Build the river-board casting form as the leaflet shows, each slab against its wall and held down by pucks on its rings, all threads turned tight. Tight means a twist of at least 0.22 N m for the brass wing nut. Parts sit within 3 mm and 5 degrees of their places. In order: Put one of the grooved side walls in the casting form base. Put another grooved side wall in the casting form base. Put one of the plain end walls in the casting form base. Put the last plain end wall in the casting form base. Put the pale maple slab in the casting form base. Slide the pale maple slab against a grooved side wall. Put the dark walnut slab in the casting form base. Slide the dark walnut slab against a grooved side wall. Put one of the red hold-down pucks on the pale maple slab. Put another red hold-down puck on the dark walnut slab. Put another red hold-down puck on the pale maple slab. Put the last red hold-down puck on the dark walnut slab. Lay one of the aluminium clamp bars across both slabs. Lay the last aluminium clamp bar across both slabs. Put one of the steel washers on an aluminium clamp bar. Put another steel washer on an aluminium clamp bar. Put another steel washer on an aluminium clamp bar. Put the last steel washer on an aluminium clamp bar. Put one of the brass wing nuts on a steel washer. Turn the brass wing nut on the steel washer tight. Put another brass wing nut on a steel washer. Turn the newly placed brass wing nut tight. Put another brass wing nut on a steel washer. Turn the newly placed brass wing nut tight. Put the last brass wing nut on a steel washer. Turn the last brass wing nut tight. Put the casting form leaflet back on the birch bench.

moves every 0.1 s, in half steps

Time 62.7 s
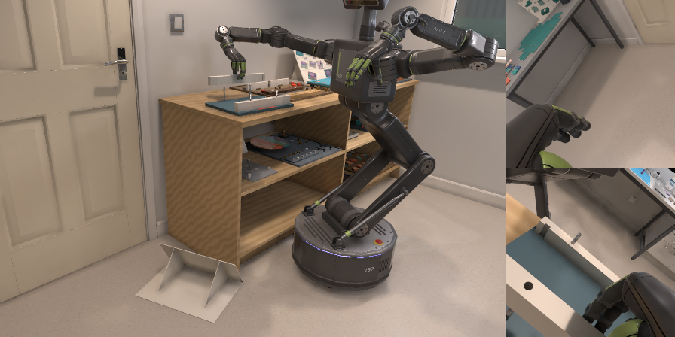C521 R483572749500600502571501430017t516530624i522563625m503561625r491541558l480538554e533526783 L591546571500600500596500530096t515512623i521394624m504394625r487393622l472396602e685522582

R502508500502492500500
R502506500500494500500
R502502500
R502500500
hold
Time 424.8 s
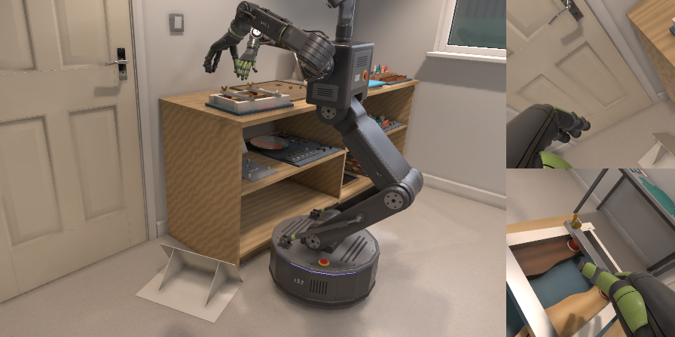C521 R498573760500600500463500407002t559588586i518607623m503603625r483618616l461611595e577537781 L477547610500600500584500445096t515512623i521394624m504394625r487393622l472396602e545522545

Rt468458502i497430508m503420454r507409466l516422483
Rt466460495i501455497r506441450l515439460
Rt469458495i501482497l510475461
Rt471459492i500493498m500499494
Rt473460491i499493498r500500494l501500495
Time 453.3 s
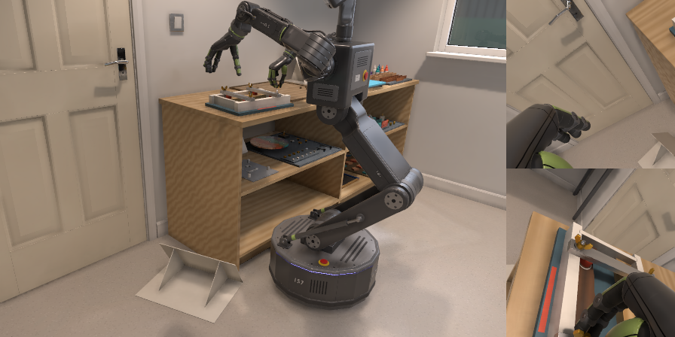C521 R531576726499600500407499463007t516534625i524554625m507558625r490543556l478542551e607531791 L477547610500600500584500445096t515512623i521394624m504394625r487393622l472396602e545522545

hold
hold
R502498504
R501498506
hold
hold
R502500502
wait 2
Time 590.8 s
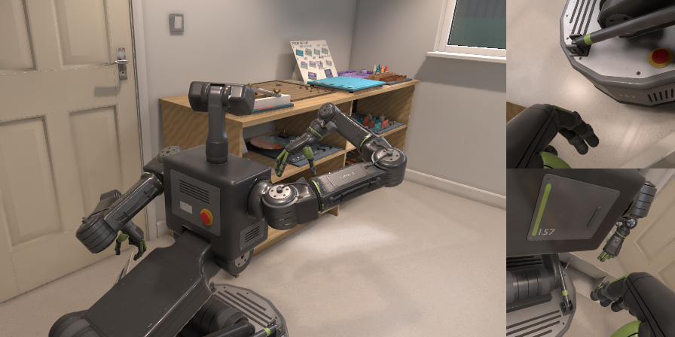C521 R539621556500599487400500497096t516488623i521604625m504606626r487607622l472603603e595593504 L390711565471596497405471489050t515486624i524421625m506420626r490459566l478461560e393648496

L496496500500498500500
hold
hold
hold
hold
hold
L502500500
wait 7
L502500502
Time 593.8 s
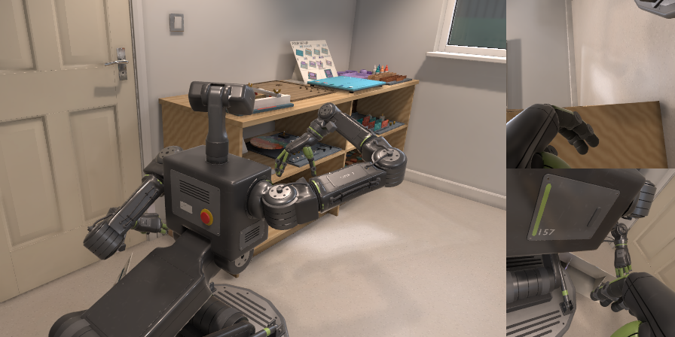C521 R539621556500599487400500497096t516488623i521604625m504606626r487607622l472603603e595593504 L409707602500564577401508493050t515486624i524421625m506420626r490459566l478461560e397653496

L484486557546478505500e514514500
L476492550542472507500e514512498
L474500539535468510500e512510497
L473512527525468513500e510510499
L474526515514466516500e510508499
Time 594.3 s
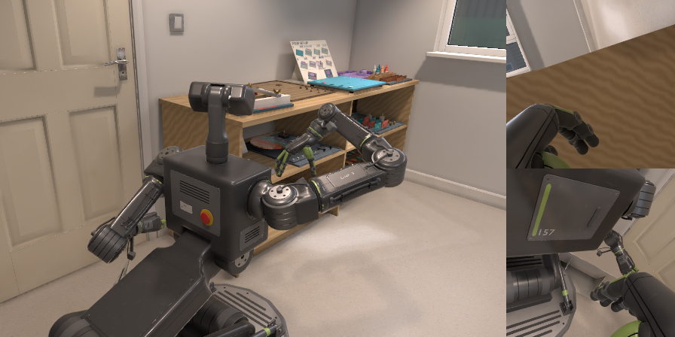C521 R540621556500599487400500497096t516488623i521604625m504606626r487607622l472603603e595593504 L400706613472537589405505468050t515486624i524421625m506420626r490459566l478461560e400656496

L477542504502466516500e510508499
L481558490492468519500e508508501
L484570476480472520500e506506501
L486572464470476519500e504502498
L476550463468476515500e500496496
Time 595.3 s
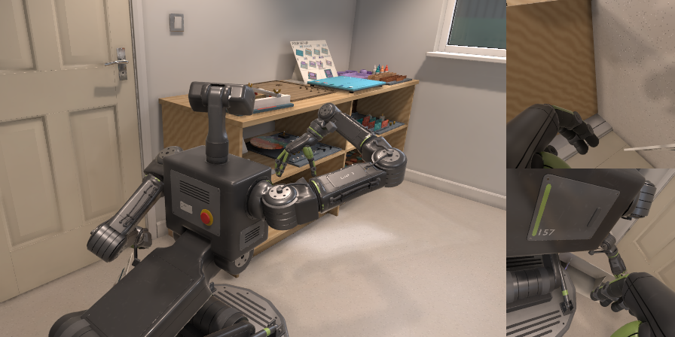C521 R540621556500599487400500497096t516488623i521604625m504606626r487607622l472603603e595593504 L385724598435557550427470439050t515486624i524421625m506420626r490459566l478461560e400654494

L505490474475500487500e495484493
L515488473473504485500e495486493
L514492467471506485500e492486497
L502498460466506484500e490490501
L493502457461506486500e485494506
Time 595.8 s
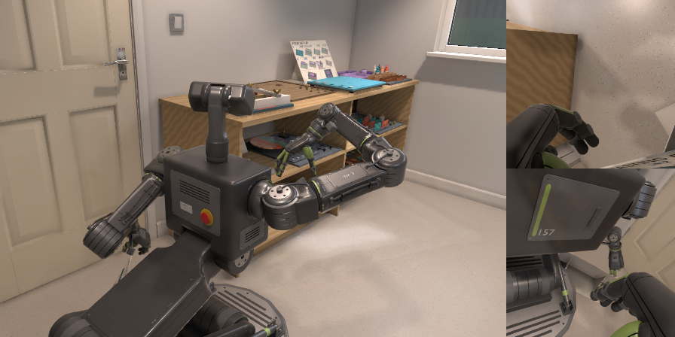C521 R540621556500599487400500497096t516488623i521604625m504606626r487607622l472603603e595593504 L388724588446578533420465452050t515486624i524421625m506420626r490459566l478461560e398650493

L491500457463506488500e485496508
L493494457465506488500e487496507
L497490457467506488500e489498507
L500486462471508487500e489498507
L502484466475508487500e489498507
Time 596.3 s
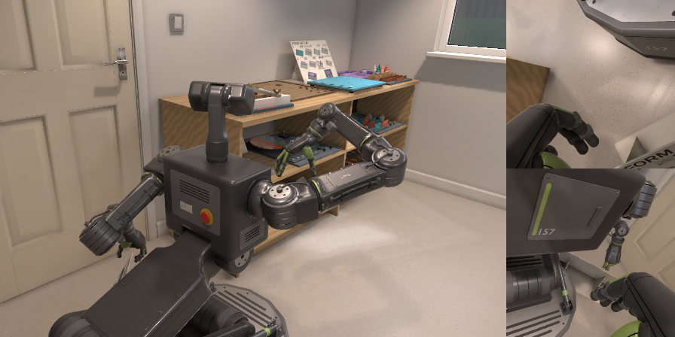C521 R539621556500599487400500497096t516488623i521604625m504606626r487607622l472603603e595593504 L387722576458590512412463470050t515486624i524421625m506420626r490459566l478461560e395649495

L503480468477508487500e489498507
L505480472479508490500e491500505
L507480477483508490500e493500505
L506482481485508490500e491498505
L504484482487508491500e491498505
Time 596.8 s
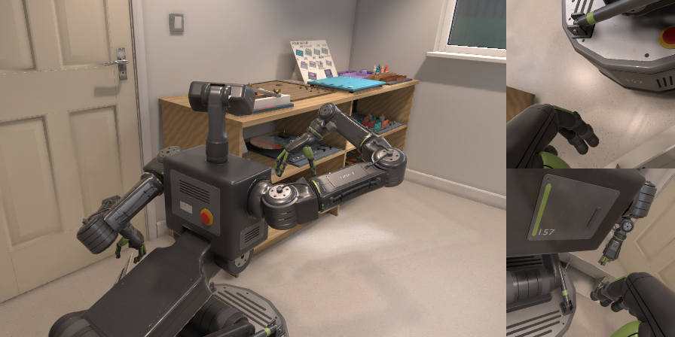C521 R540621556500599487400500497096t516488623i521604625m504606626r487607622l472603603e595593504 L389717568468595500407468484050t515486624i524421625m506420626r490459566l478461560e393648496

L504486486491506493500e496500504
L503488490492504495500e498500502
L503492494e498500502
L500496498
hold
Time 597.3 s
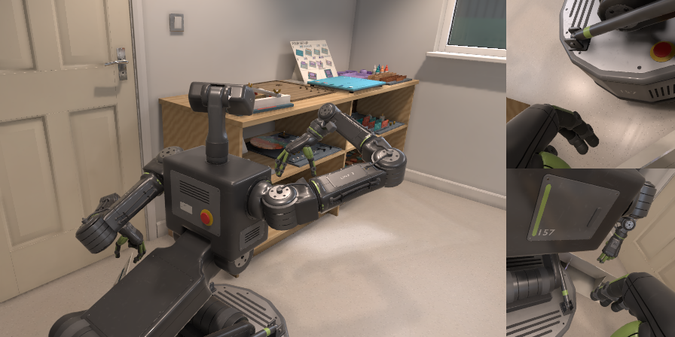C521 R539621556500599487400500497096t516488623i521604625m504606626r487607622l472603603e595593504 L389715566471596497405470488050t515486624i524421625m506420626r490459566l478461560e392648497

hold
L502498500
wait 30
L498520498t500491500i500508500m500509500e498500504
L494540495498502500500t500495500i500502500m500503499l501500499e493500507
L494552495t501481497i499509499m500509498r500500498l501500498e491502509
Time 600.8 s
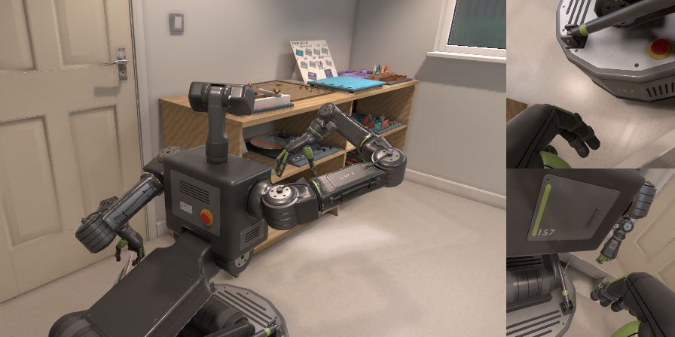C521 R539621556500599487400500497096t516488623i521604625m504606626r487607622l472603603e595593504 L389720565471596496405470488040t515480624i524425625m506425626r490459566l478461560e392648497

L494556497t500496500i500505500m500506500r500501500l501500500e497510510
L494558497t500498500i500504500m500504500
L494558495t500503502i500503501m500503501r500500501l500500501
L494552495t501487497i499506499m500506498r500499499l500500499
L492544495t500499500i500502500m500501500r500499500l499500500
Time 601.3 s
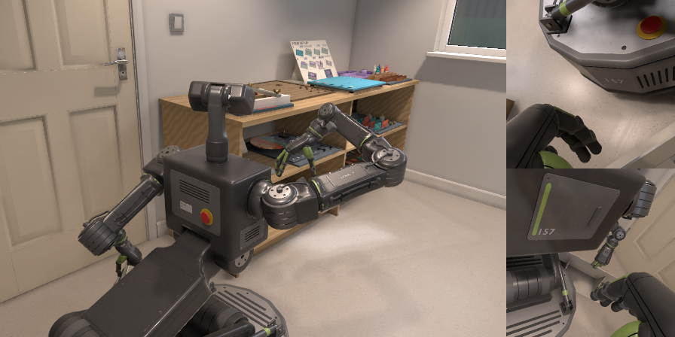C521 R539621556500599487400500497096t516488623i521604625m504606626r487607622l472603603e595593504 L387736564471596496405471489026t515473624i523432625m506432625r490460566l479461560e392653500

L492534497t500502500l500499500
L490526499l500500501
L488524499e511522505
L488524499e513524505
L488522499e505516509
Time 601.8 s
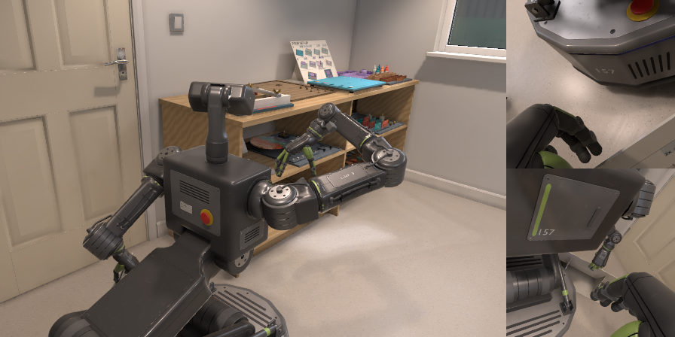C521 R539621556500599487400500497096t516488623i521604625m504606626r487607622l472603603e595593504 L384744564471596496405471488028t515475624i523432625m506432625r490459566l479461560e394658503

L486522498
L488520499
L492514499
L496508500
hold
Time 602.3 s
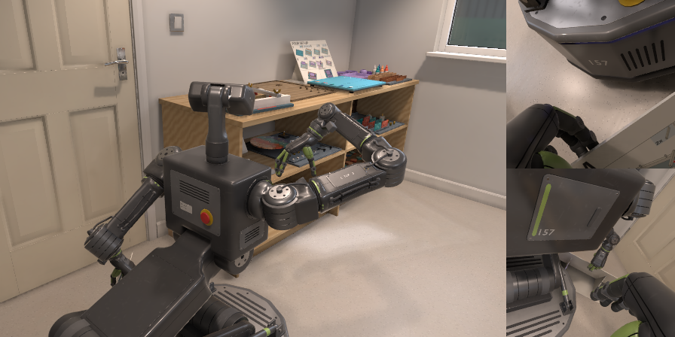C521 R539621556500599487400500497096t516488623i521604625m504606626r487607622l472603603e595593504 L381749564471596496405471489028t515475624i523432625m506432625r490459566l479461560e393660505

L500498500
hold
hold
hold
hold
L500498500
hold
hold
L500498500
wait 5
Lt500495500i500504500m500504500
hold
Lt500495500i500505500m500505500
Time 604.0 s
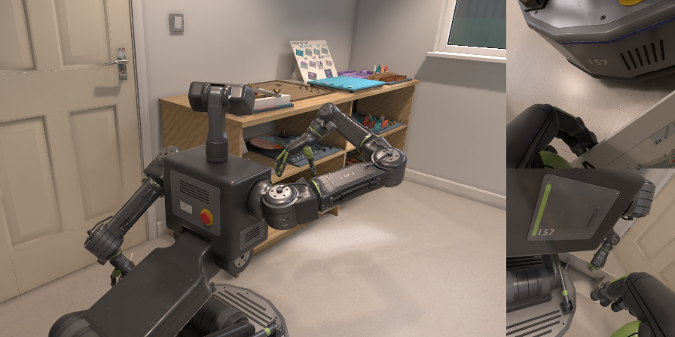C521 R539621556500599487400500497096t516488623i521604625m504606626r487607622l472603603e595593504 L381749563471596496405470489022t515472624i524435625m506434625r490459566l479461560e393660505

Lt500496500i500505500m500505500
Lt500496500i500505500m500504500
Li500505500m500505500
Lt500496500i500505500m500505500
Lt500496500i500505500m500505500
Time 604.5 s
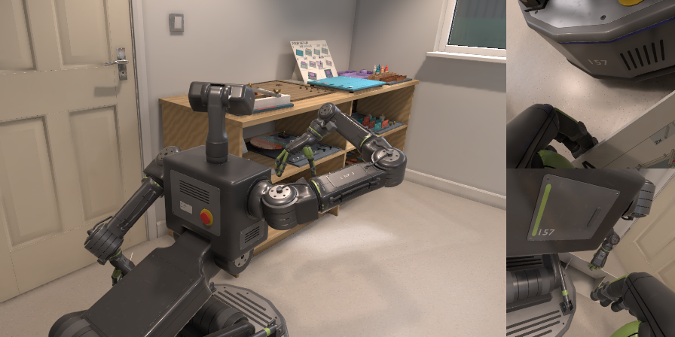C521 R539621556500599487400500497096t516488623i521604625m504606626r487607622l472603603e595593504 L381749563471596496405470489010t515466624i524442625m506441625r490459566l479461560e393660505

Lt500496500i500505500m500505500
Lt500496500i500501500m500505500
Lt499496500i500499500m500505500
Lt499496500m500501500
Lt500499500i500501500m500502499
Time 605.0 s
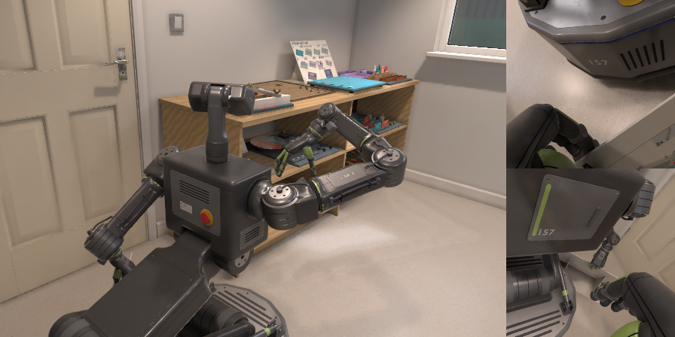C521 R539621556500599487400500497096t516488623i521604625m504606626r487607622l472603603e595593504 L381749564471596496405471489002t515462625i524444626m507446626r490459566l479461560e393660505

Lt501492497i499506498m499506497r500500499l500500498
L500498500t502483493i498511496m499511494r500500497l501500497
Lt503476489i497513495m499514493
Lr500500497l501499497
Lm498514493r500500497
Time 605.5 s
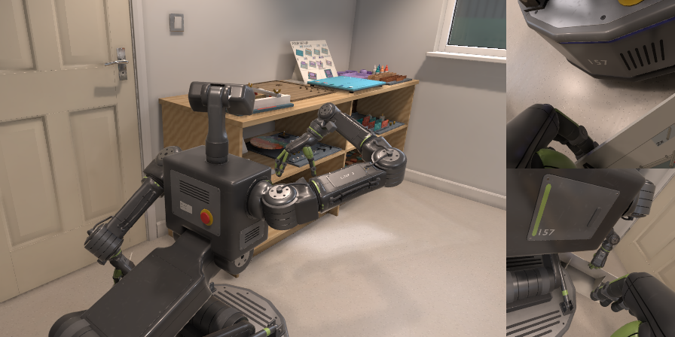C521 R539621556500599487400500497096t516488623i521604625m504606626r487607622l472603603e595593504 L381749563471596496405470489000t516459624i523447625m509447625r490459563l479461557e393660505

Ll501501497
hold
Lm496511494
hold
hold
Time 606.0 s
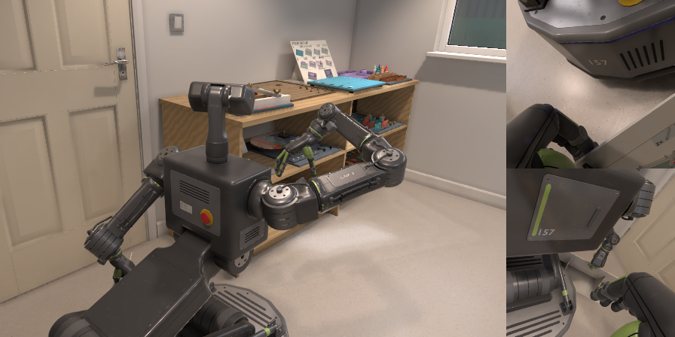C521 R539621556500599487400500497096t516488623i521604625m504606626r487607622l472603603e595593504 L381749563471596496405470489000t515459624i523447625m506447626r491460561l480462554e393660505

hold
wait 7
L488494503
L475492505
L469490507
L467490506
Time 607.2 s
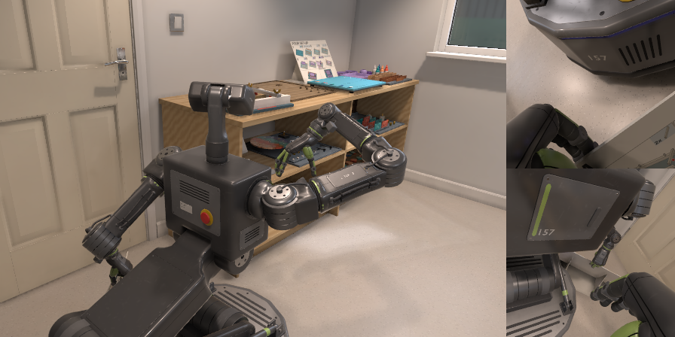C521 R539621556500599487400500497096t516488623i521604625m504606626r487607622l472603603e595593504 L377748564471596496405471489000t515459624i523447625m506447626r491460561l480462554e391659506

L469490507
L469492507
L469490507
L471486507
L475478507
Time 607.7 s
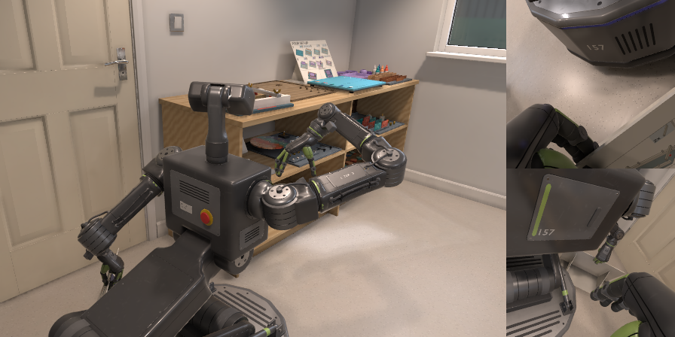C521 R539621556500599487400500497096t516488623i521604625m504606626r487607622l472603603e595593504 L368746566471596496405471489000t515459624i523447625m506447626r491460561l480462554e387658509

L477472506
L479464504
L481458504e492486497
L483454504e500496496
L485458504e506504497
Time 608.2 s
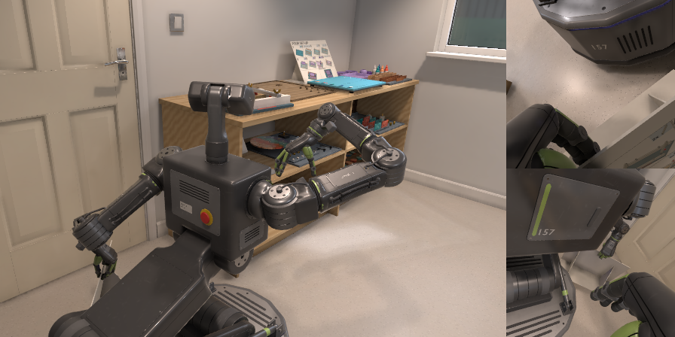C521 R539621557500599487400500497096t516488623i521604625m504606626r487607622l472603603e595593504 L362736567471596496405471489000t515459624i523447625m506447625r491460561l480462554e384655509

L490466503e506506499
L492476501e504506500
L496486502
hold
hold
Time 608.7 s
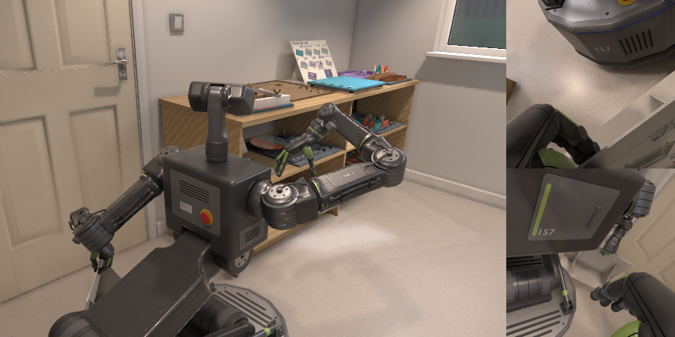C521 R539621556500599487400500497096t516488623i521604625m504606626r487607622l472603603e595593504 L360731568471596496405471489000t515459624i523447625m506447625r491460561l480462554e385656509

hold
hold
hold
hold
hold
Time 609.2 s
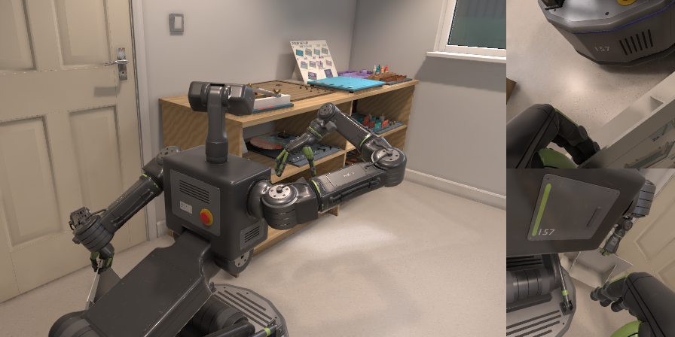C521 R539621557500599487400500497096t516488623i521604625m504606626r487607622l472603603e595593504 L360731568471596496405471489000t515459624i523447625m506447625r491460561l480462554e385656509

hold
hold
hold
hold
hold
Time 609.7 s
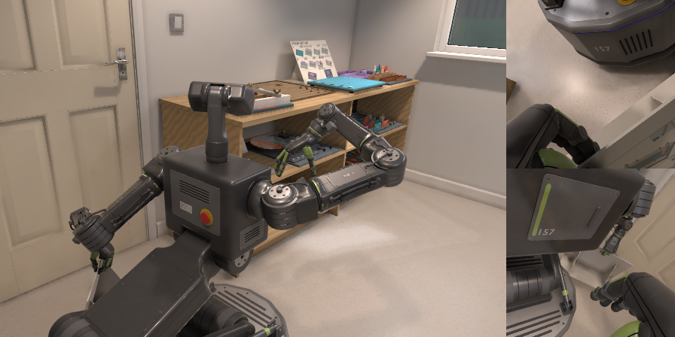C521 R539621557500599487400500497096t516488623i521604625m504606626r487607622l472603603e595593504 L360731568471596496405471489000t515459624i523447625m506447625r491460561l480462554e385656509

hold
hold
hold
hold
hold
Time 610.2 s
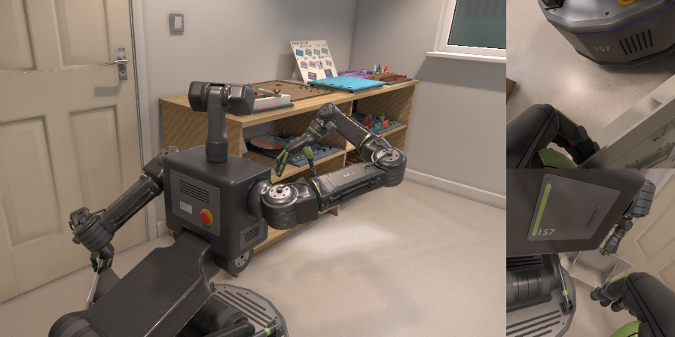C521 R539621556500599487400500497096t516488623i521604625m504606626r487607622l472603603e595593504 L360731568471596496405471489000t515459624i523447625m506447625r491460561l480462554e385656509

hold
hold
hold
hold
hold
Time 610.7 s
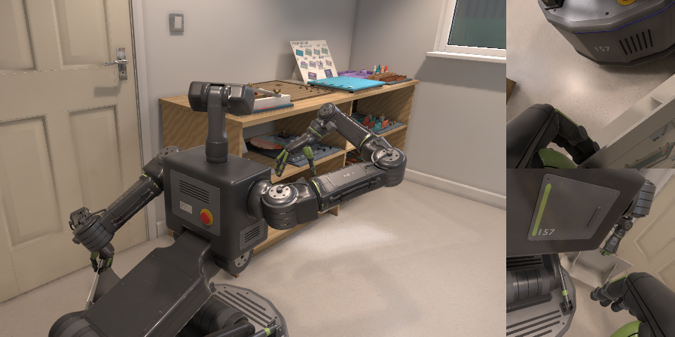C521 R539621556500599487400500497096t516488623i521604625m504606626r487607622l472603603e595593504 L360731568471596496405471489000t515459624i523447625m506447625r491460561l480462554e385656509

hold
hold
hold
hold
hold
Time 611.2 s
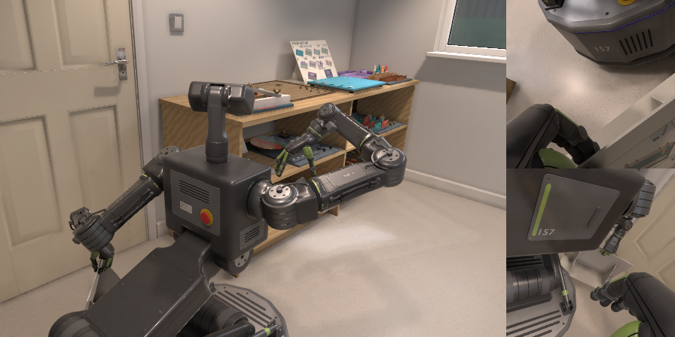C521 R539621557500599487400500497096t516488623i521604625m504606626r487607622l472603603e595593504 L360731568471596496405471489000t515459624i523447625m506447625r491460561l480462554e385656509

hold
hold
hold
hold
hold
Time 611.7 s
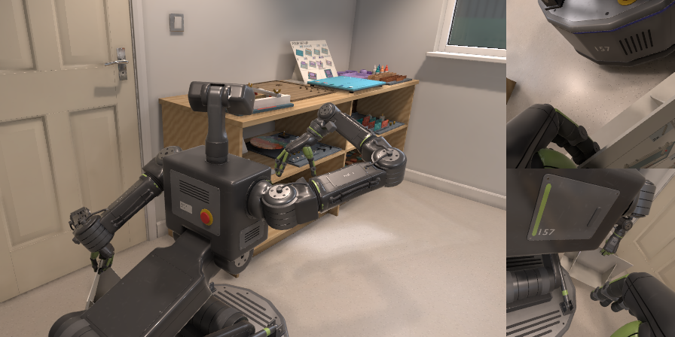C521 R539621557500599487400500497096t516488623i521604625m504606626r487607622l472603603e595593504 L360731568471596496405471489000t515459624i523447625m506447625r491460561l480462554e385656509

hold
hold
hold
hold
hold
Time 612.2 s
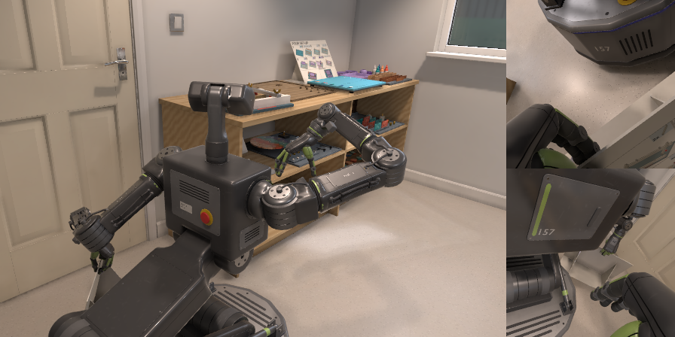C521 R539621557500599487400500497096t516488623i521604625m504606626r487607622l472603603e595593504 L360731568471596496405471489000t515459624i523447625m506447625r491460561l480462554e385656509

hold
hold
hold
hold
hold
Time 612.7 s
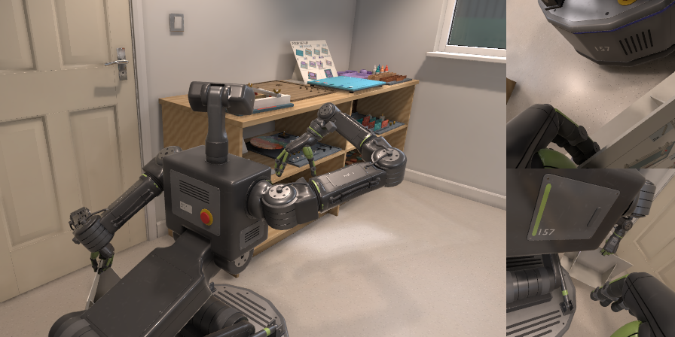C521 R539621557500599487400500497096t516488623i521604625m504606626r487607622l472603603e595593504 L360731568471596496405471489000t515459624i523447625m506447625r491460561l480462554e385656509

hold
hold
hold
hold
hold
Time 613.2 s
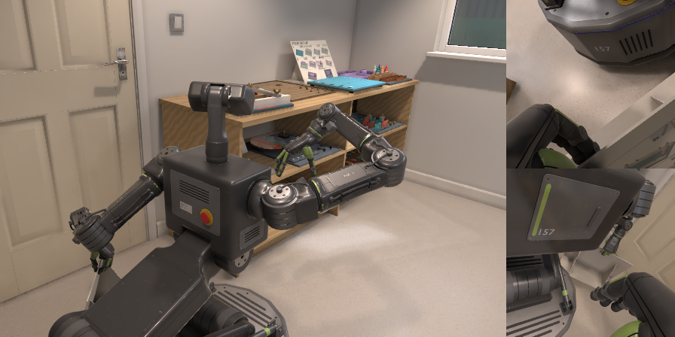C521 R539621557500599487400500497096t516488623i521604625m504606626r487607622l472603603e595593504 L360731568471596496405471489000t515459624i523447625m506447625r491460561l480462554e385656509

hold
hold
hold
hold
R502498500
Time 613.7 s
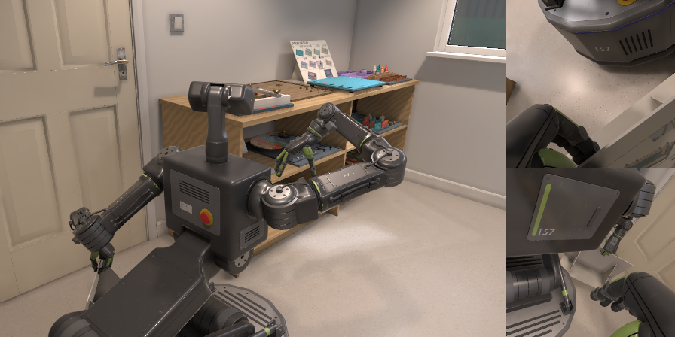C521 R539621557500599487400500497096t516488623i521604625m504606626r487607622l472603603e595593504 L360731568471596496405471489000t515459624i523447625m506447625r491460561l480462554e385656509

R502494500 L502492500
R502488500e500488500 L502484500e500488498
R502482500e500480500 L500478500e500480500
R502476500e500474498 L500472500e500474500
R502472500e500470498 L502468500e502470500
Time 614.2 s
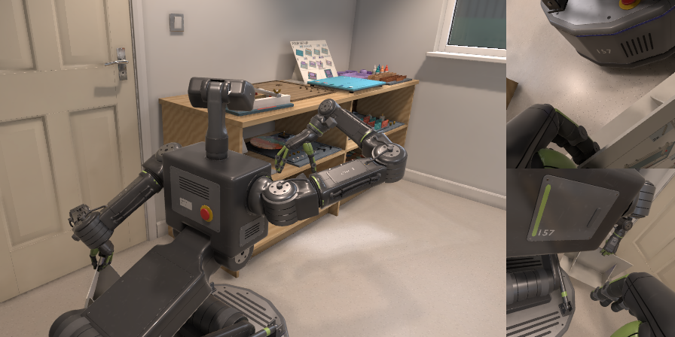C521 R539617556500599487400500497096t516488623i521604625m504606626r487607622l472603603e595589504 L360728568471596496405471489000t515459624i523447625m506447625r491460561l480462554e385652509

R502464500e500462500 L502460500e502462500
R502458500e500458500 L502454500e500458500
R502454500e500456500 L502450500e498456498
R502448500e498454502 L500444500e498454496
R504450500e498456500 L500446500e498454496
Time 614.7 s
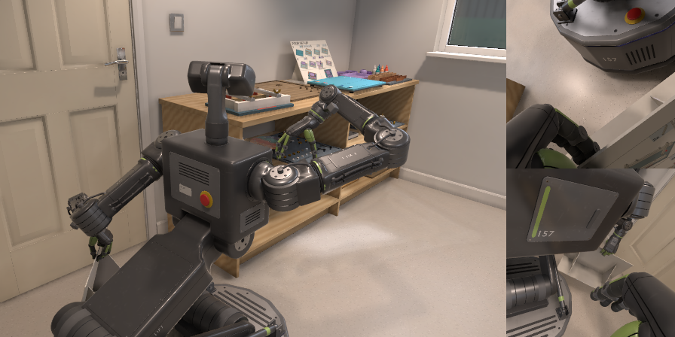C521 R539605556500599487400500497096t516488623i521604625m504606626r487607622l472603603e595578504 L360715568471596496405471489000t515459624i523447625m506447625r491460561l480462554e385641509

R504460500e500460500 L502456500e500460498
R502460500e500460500 L502458500e500460500
R502458500e500458500 L500456500e500458500
R502458500e500458500 L500456500e500458500
R502460500e500458500 L502456500e500458498
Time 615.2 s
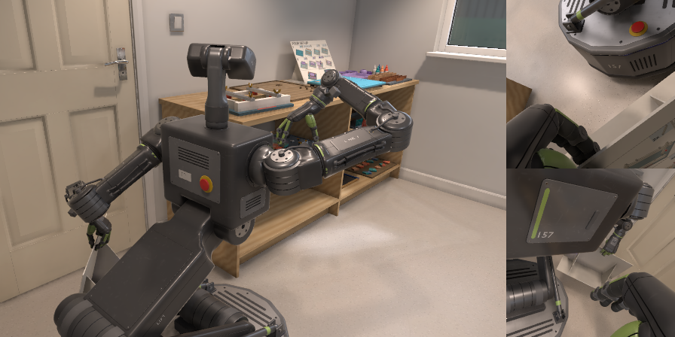C521 R539593556500599487400500497096t516488623i521604625m504606626r487607622l472603603e595567504 L360704568471596496405471489000t515459624i523447625m506447625r491460561l480462554e385629509

R502460500e500460500 L502456500e500460498
R504462500e500462500 L502458500e502462500
R504460500e500460500 L502456500e502460500
R502460500e500458498 L500456500e500458500
R502458500e500458500 L500454500e500458498
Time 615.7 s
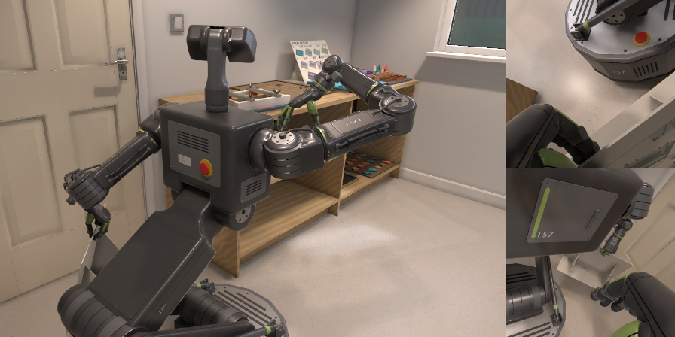C521 R539582556500599487400500497096t516488623i521604625m504606626r487607622l472603603e595556504 L360693568471596496405471489000t515459624i523447625m506447625r491460561l480462554e385618509

R502458500e500458500 L502456500e500458498
R502460500e500458500 L502456500e500458498
R502462500e500460500 L502458500e500460500
R504460500e500460500 L502458500e500460500
R504458500e500458500 L502454500e500458498
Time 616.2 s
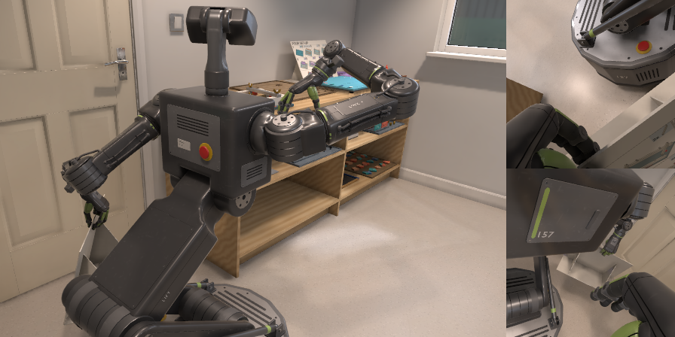C521 R539571556500599487400500497096t516488623i521604625m504606626r487607622l472603603e595544504 L360682568471596496405471489000t515459624i523447625m506447625r491460561l480462554e385607509

R504458500e500458500 L502454500e500458498
R502460500e500460500 L500456500e500458500
R502458500e500458500 L500456500e500458500
R502458500e500458500 L502456500e500458500
R504458500e500458500 L502454500e500458498
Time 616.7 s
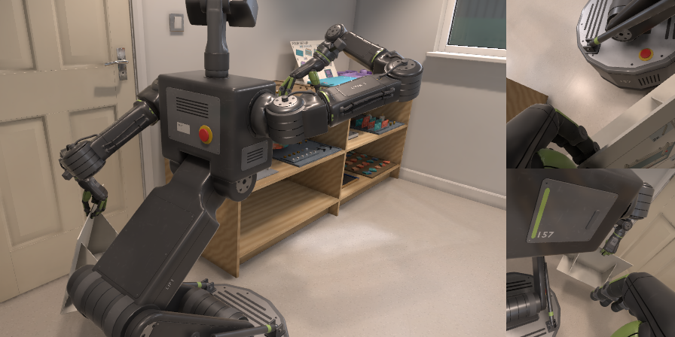C521 R539561556500599487400500497096t516488623i521604625m504606626r487607622l472603603e595533504 L360671568471596496405471489000t515459624i523447625m506447625r491460561l480462554e385596509

R504460500e500460500 L502456500e500460498
R502462500e500460500 L502458500e500460498
R502460500e500460500 L502456500e500460498
R502460500e500460500 L502456500e500460500
R504460500e500460500 L502458500e500460500
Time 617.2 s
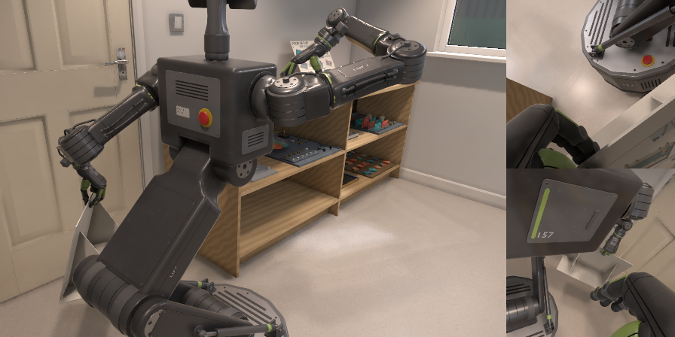C521 R539549556500599487400500497096t516488623i521604625m504606626r487607622l472603603e595522504 L360659568471596496405471489000t515459624i523447625m506447625r491460561l480462554e385585509

R504460500e500460500 L502458500e500460500
R504460500e500460500 L502456500e500460500
R502458500e500460500 L502454500e500458498
R502460500e500460500 L502458500e500460500
R502462500e500460500 L502458500e500460500
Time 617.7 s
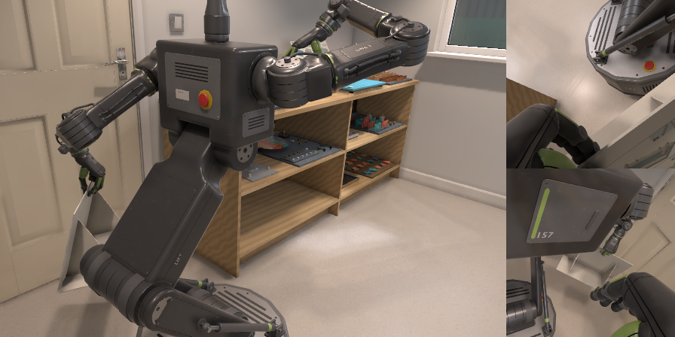C521 R539537557500599487400500497096t516488623i521604625m504606626r487607622l472603603e595511504 L360648568471596496405471489000t515459624i523447625m506447625r491460561l480462554e385574509

R504460500e500460500 L502456500e500460500
R504460500e500460500 L502456500e500460500
R504460500e500460500 L502456500e500460500
R504462500e500460500 L502458500e500460500
R504464500e500462500 L502460500e500460500
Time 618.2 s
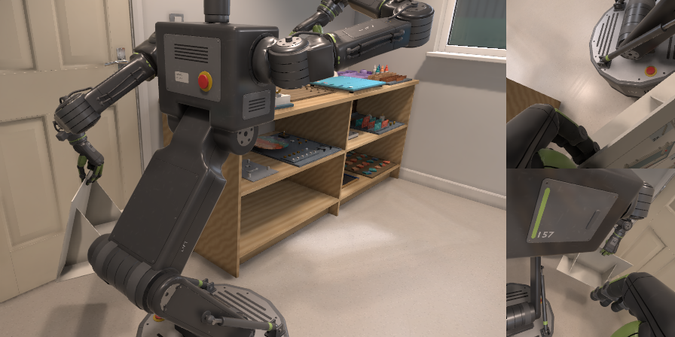C521 R539527557500599487400500497096t516488623i521604625m504606626r487607622l472603603e595500504 L360637568471596496405471489000t515459624i523447625m506447625r491460561l480462554e385563509

R502470500e502464498 L502466500e502464502
R502476500e502470498 L502472500e502472502
R504482500e500480500 L502480500e502480500
R504490500e500490500 L502486500e500490500
hold
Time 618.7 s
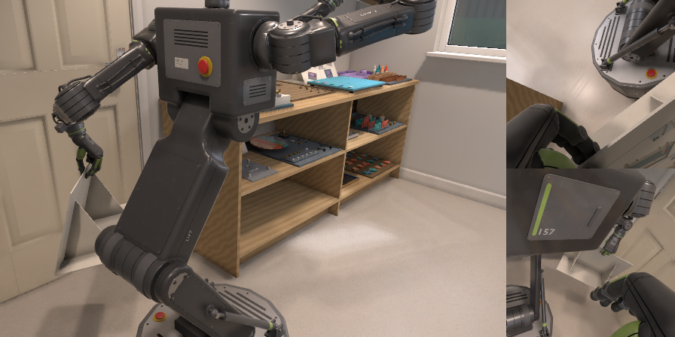C521 R539521557500599487400500497096t516488623i521604625m504606626r487607622l472603603e595493503 L360632568471596496405471489000t515459624i523447625m506447625r491460561l480462554e385556509

L502494500
hold
hold
hold
hold
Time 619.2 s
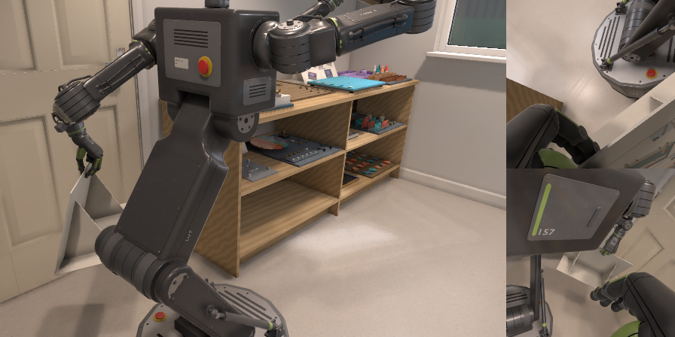C521 R539521557500599487400500497096t516488623i521604625m504606626r487607622l472603603e595493503 L360632568471596496405471489000t515459624i523447625m506447625r491460561l480462554e385556509

hold
hold
hold
hold
hold
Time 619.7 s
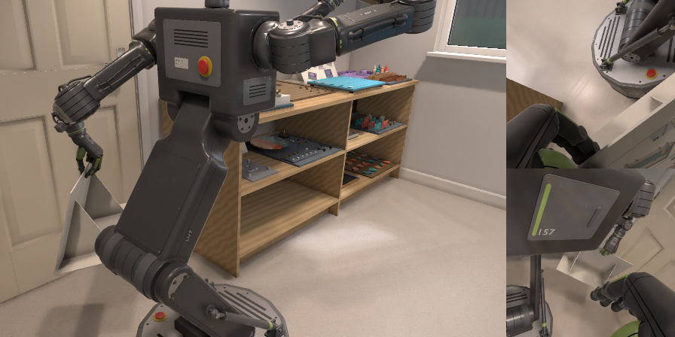C521 R539521557500599487400500497096t516488623i521604625m504606626r487607622l472603603e595493504 L360631568471596496405471489000t515459624i523447625m506447625r491460561l480462554e385556509

hold
hold
hold
hold
hold
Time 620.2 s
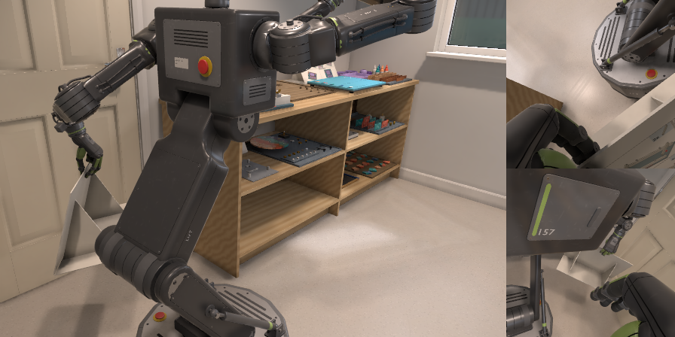C521 R539521557500599487400500497096t516488623i521604625m504606626r487607622l472603603e595493504 L360631568471596496405471489000t515459624i523447625m506447625r491460561l480462554e385556509

hold
hold
hold
hold
hold
